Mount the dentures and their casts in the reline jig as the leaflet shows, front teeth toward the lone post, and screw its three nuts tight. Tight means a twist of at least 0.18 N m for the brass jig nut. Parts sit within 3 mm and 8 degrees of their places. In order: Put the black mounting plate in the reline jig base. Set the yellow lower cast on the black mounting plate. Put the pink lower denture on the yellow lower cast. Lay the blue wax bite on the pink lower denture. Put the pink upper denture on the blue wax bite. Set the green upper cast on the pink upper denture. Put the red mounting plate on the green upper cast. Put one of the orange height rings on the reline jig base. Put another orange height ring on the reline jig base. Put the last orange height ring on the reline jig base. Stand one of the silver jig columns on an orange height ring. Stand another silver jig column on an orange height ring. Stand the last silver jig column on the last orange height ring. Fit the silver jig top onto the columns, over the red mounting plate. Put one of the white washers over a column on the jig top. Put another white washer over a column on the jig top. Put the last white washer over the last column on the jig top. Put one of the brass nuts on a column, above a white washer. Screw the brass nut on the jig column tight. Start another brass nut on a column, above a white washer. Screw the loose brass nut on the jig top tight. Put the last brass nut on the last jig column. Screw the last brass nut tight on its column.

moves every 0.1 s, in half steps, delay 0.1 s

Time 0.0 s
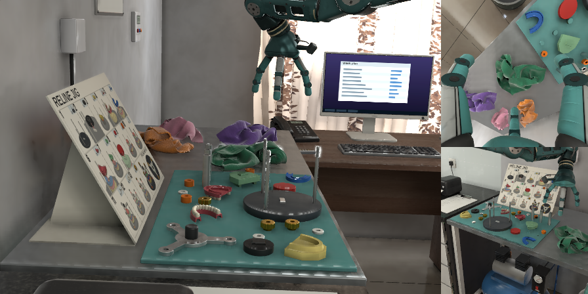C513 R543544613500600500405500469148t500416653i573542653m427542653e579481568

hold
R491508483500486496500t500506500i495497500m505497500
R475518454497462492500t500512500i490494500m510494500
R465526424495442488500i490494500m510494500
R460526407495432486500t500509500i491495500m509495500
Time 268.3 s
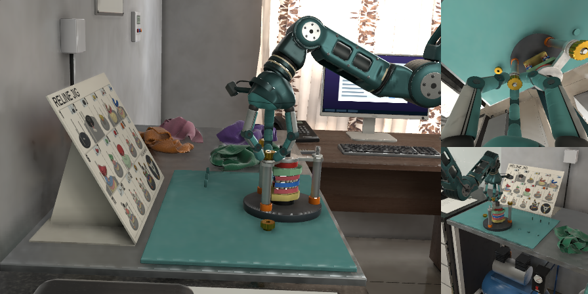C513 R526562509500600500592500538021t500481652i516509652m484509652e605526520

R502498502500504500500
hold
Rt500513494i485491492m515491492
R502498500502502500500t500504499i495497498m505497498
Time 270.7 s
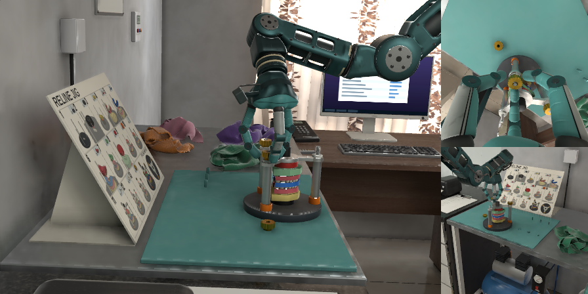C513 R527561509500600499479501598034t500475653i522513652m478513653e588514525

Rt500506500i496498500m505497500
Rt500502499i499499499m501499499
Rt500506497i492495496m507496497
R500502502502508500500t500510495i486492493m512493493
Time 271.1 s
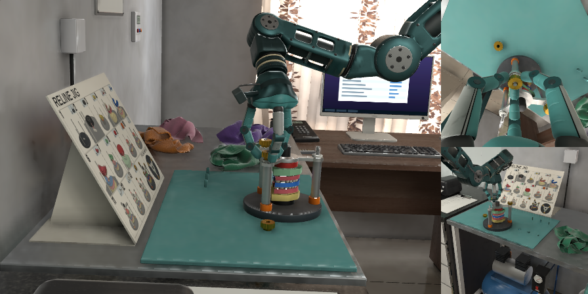C513 R527561509500600499480501598024t500480653i519511653m483510653e588514525

R500500502502542500500t500513494i483490491m515491492
R500500502500578500500
R502500502500596502500t500514493i482490490m517491490
R502498502500600502500t500515493i480489489m519489489
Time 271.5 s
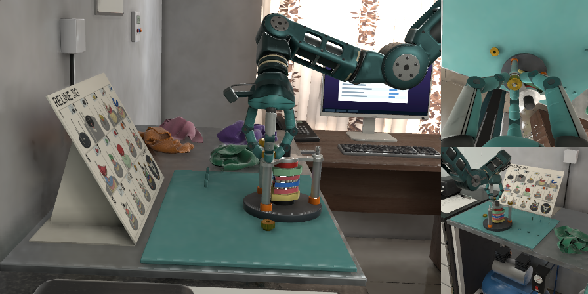C513 R526562509500600500518500598021t500481652i517510652m484509652e592518524

R502498502500600500500t500516492i479488488m520489488
R500498500500600500500t500517491i480489488m518490489
R500500498500600502500t500518491
R498498498500594502500i482490489
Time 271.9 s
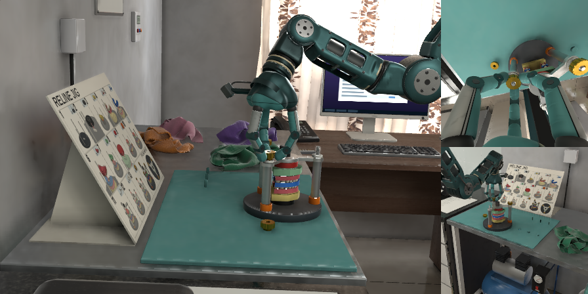C513 R527562510501600500580499561020t500480652i515509651m485509651e602524522

R498498498500558502500
R500500502502522500500
Ri479487488
hold
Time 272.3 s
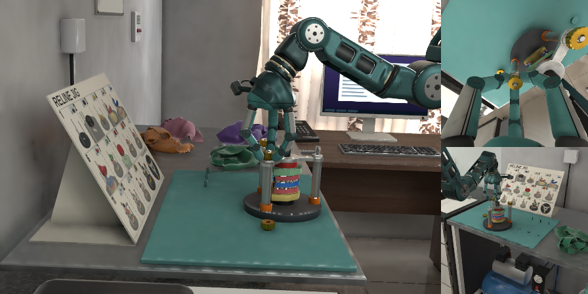C513 R526562509500600500595500530021t500481652i517510652m485509651e605526519

R502498502500502500500t500512494i484490491m514492492
R502500502500504500500t500504498i495497498m505497498
Rt500499500i501500500m501500500
R504500502500504500500t500499500i502501500m499500500
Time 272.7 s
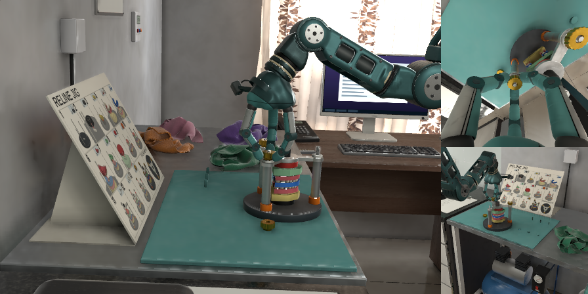C513 R526562510500600500596500529022t500481652i517510652m483510652e605526519

R502500500t500499500i502501500
Rt500499500i502501500m499501500
R500496500t500495499i505503500m495503500
R500478498500498500500t500493499i505503500m493504500
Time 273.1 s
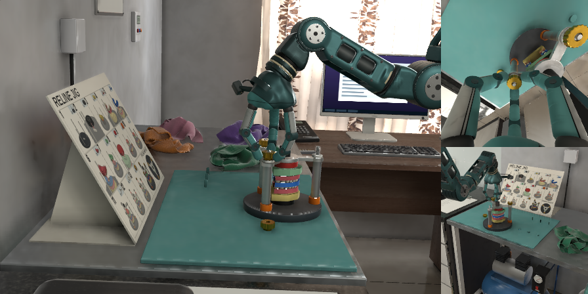C513 R526561509500600500596500528027t500478653i519511652m482510652e606526519

R500456492500490500500
R500442474500468500500t500497501
R497448454500446498500m499501501
R495486440502432498500
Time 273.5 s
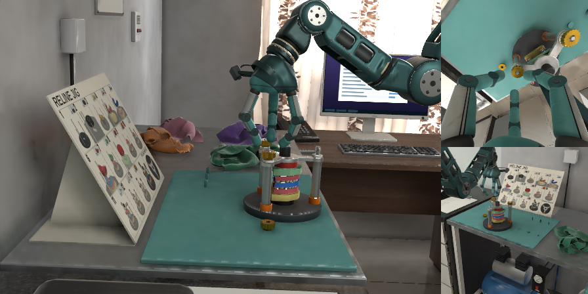C513 R526552506499600500590501543039t500471652i524514652m476514652e602525519

R495532438500430500500
R495568448498444500500
R497584464498464500500
R500594484498482500500
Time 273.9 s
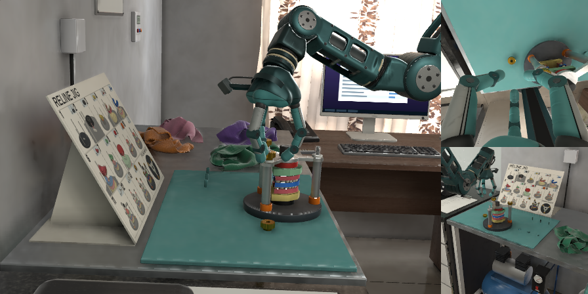C513 R525560494500600501562499578039t500471653i524514652m476514653e599522516

R502594496
R502582502
R502564502
R500536502
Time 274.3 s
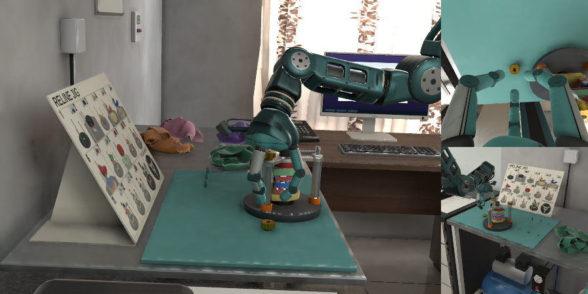C513 R526579493500600500558500581039t500471653i524514652m476514653e601523516

R500512502
hold
hold
hold
hold
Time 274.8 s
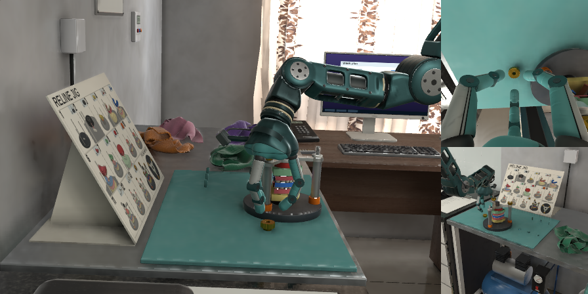C513 R526582493500600500559500581039t500471653i524514652m476514653e601524516

R502512498500488500500
R502526498500480500500
R500530500500484500500
R500532500
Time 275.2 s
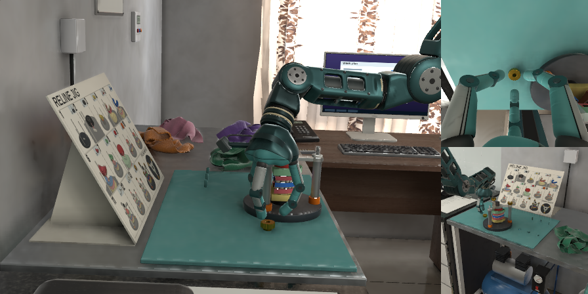C513 R526585493500600500551500586039t500471653i524514652m476514653e600523516

R502532500500498500500
R500528500
R500516500
hold
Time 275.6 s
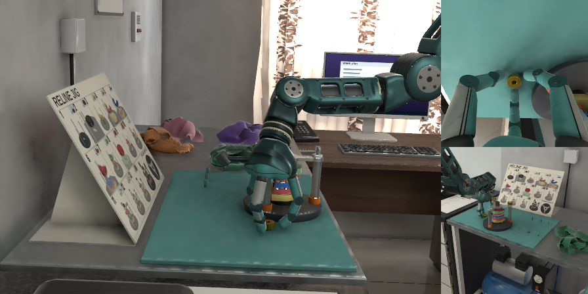C513 R526592493500600500550500587039t500471653i524514652m476514653e599522516

hold
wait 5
Rt500506500i496498501m505497500
R500500498500502500500t500512500i491495501m510494500
Rt500505499i497499500m503498499
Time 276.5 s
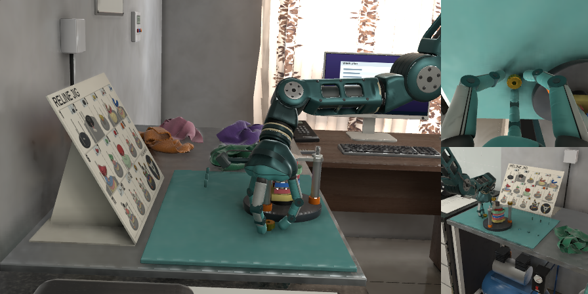C513 R526592493500600500550500587035t500474653i523513653m478513653e599522516

Rt500506498i493496497m508495497
Rt500510495i487493493m513492493
Rt500511495i486492493m514492493
Rt500510496
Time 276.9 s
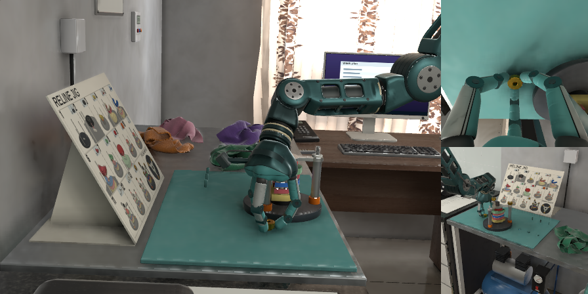C513 R526592492500600500550500586022t500481652i517510651m484509651e599522516

R500492502
R500464502i487492494m513492494
R500432500t500510496m514492493
R500408498i486492493
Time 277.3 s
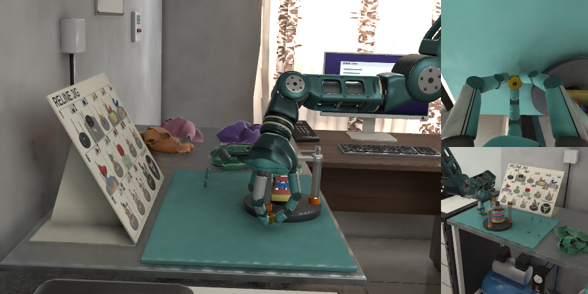C513 R526586493499600500550500586021t500481652i517510652m484509652e600523516

R500396500t500512495i484491492m516491492
R506390504t500513494i483490490m518490490
R514394514
R530404532498498498500
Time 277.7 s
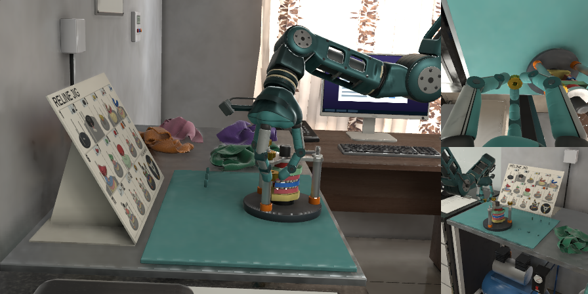C513 R527564493499600500550500586021t500482652i517510652m484509652e600523516

R545418549
R559442565500498498500
R567466575502498498500
R573488581
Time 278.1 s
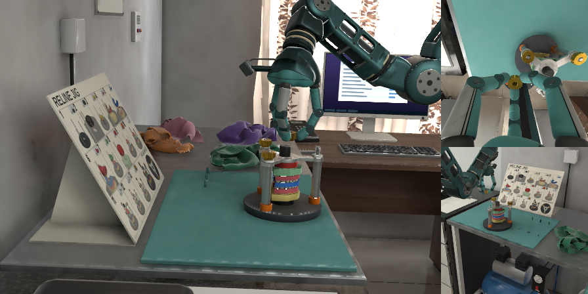C513 R537549504499600499549501587021t500481652i517510651m484509652e602524521

R571506579
R563516569500502498500
R549516555
R528512532
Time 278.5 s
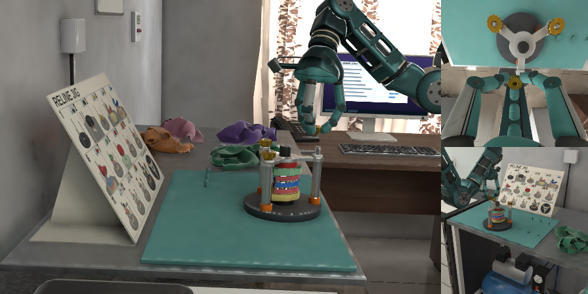C513 R551550520499600499550501587021t500482652i517510651m484509652e613530527

hold
R500500500502500498500
hold
R498502500
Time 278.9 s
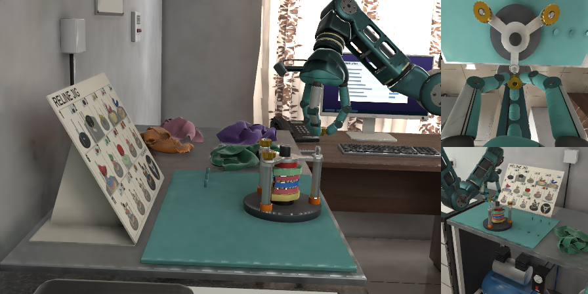C513 R554551523500600500550500587021t500482652i517510651m484509652e616531528

R498516500
R496528500
R498528500
R500522500
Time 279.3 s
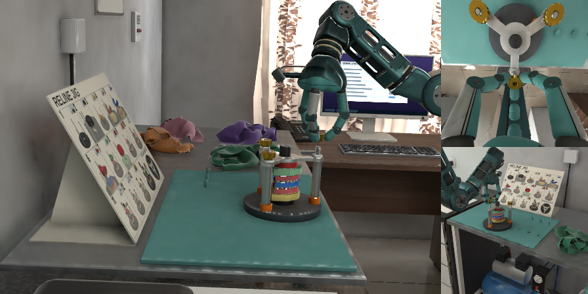C513 R553555523500600500550500587021t500482652i517510651m484509652e617531528

R500518500
R500518500
R500518502
R498516502500506502500
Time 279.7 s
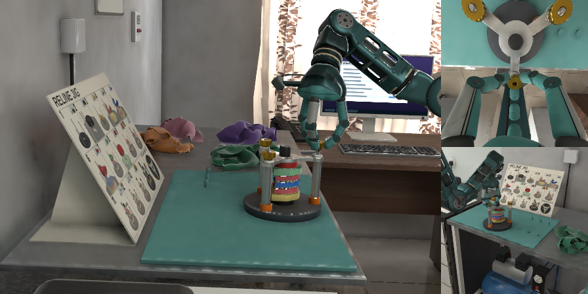C513 R553559523500600500550500587021t500481652i517510651m484509652e619532527

R498510502500532500500
R498504502500560500500
R498500502500572500500
R500502502500576502500i484491492
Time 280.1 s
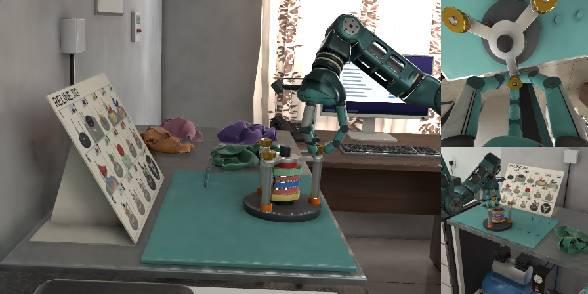C513 R553560523500600500573500568021t500482652i516509651m484509652e623533526

R500502502502576502500
R500500500502570500500
R498500500500544500500
hold
